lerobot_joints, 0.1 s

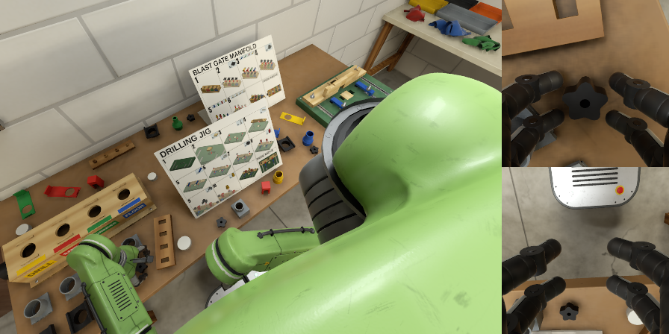R joints -63 -49 37 128 113 156 88, 155 -53 140, 0 0 -100, 4 100 0, 37, tips 19 -27 146, 18 26 146, -18 26 147, -18 -26 147. L joints 0 -26 33 92 137 124 102, 372 199 21, 0 0 -100, -83 57 0, 37, tips 19 26 146, 18 -26 147, -18 -26 146, -18 27 146. Torso joints 846. Base. Camera 84 -41 816, 40 -31 -86, -61 -79 0
{"right_j1.pos": -63.0, "right_j2.pos": -49.5, "right_j3.pos": 37.2, "right_j4.pos": 128.0, "right_j5.pos": 113.0, "right_j6.pos": 155.9, "right_j7.pos": 88.1, "right_grip.pos": 29, "right_thumb_x.pos": 18.6, "right_thumb_y.pos": -26.9, "right_thumb_z.pos": 146.4, "right_index_x.pos": 18.4, "right_index_y.pos": 26.0, "right_index_z.pos": 146.5, "right_middle_x.pos": -18.4, "right_middle_y.pos": 26.3, "right_middle_z.pos": 146.7, "right_ring_x.pos": -18.4, "right_ring_y.pos": -26.0, "right_ring_z.pos": 146.6, "left_j1.pos": 0.4, "left_j2.pos": -25.7, "left_j3.pos": 33.0, "left_j4.pos": 92.1, "left_j5.pos": 137.2, "left_j6.pos": 123.6, "left_j7.pos": 102.2, "left_grip.pos": 29, "left_thumb_x.pos": 18.6, "left_thumb_y.pos": 26.5, "left_thumb_z.pos": 146.5, "left_index_x.pos": 18.4, "left_index_y.pos": -26.2, "left_index_z.pos": 146.6, "left_middle_x.pos": -18.4, "left_middle_y.pos": -26.3, "left_middle_z.pos": 146.5, "left_ring_x.pos": -18.4, "left_ring_y.pos": 26.6, "left_ring_z.pos": 146.2, "t1.pos": 846.0, "forward.pos": 0.0, "left.pos": 0.0, "turn_left.pos": 0.0}

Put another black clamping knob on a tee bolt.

{"right_j1.pos": -63.0, "right_j2.pos": -49.5, "right_j3.pos": 37.2, "right_j4.pos": 128.0, "right_j5.pos": 113.0, "right_j6.pos": 155.9, "right_j7.pos": 88.1, "right_grip.pos": 29, "right_thumb_x.pos": 18.6, "right_thumb_y.pos": -26.9, "right_thumb_z.pos": 146.0, "right_index_x.pos": 18.4, "right_index_y.pos": 26.4, "right_index_z.pos": 146.6, "right_middle_x.pos": -18.4, "right_middle_y.pos": 26.6, "right_middle_z.pos": 146.8, "right_ring_x.pos": -18.4, "right_ring_y.pos": -26.1, "right_ring_z.pos": 146.3, "left_j1.pos": 0.4, "left_j2.pos": -25.7, "left_j3.pos": 33.1, "left_j4.pos": 92.1, "left_j5.pos": 137.2, "left_j6.pos": 123.5, "left_j7.pos": 102.3, "left_grip.pos": 19, "left_thumb_x.pos": 18.6, "left_thumb_y.pos": 18.4, "left_thumb_z.pos": 146.5, "left_index_x.pos": 18.4, "left_index_y.pos": -18.2, "left_index_z.pos": 146.7, "left_middle_x.pos": -18.4, "left_middle_y.pos": -18.3, "left_middle_z.pos": 146.4, "left_ring_x.pos": -18.4, "left_ring_y.pos": 19.6, "left_ring_z.pos": 146.2, "t1.pos": 846.0, "forward.pos": 0.0, "left.pos": 0.0, "turn_left.pos": 0.0}
